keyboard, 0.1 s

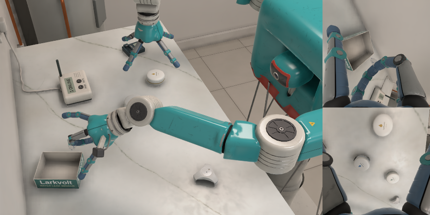R -37 654 894, 0 100 1, 77 0 -64, 126, tips 0 -105 99, 104 0 101, 0 104 100, -104 0 100. L -220 683 576, -85 53 -1, -43 -71 -56, 0, tips 0 4 110, 83 0 119, 0 -4 110, -75 0 122. Camera 811, 0 70 72, 100 0 0

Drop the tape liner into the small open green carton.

L> a10 f11 w1 k1 j1
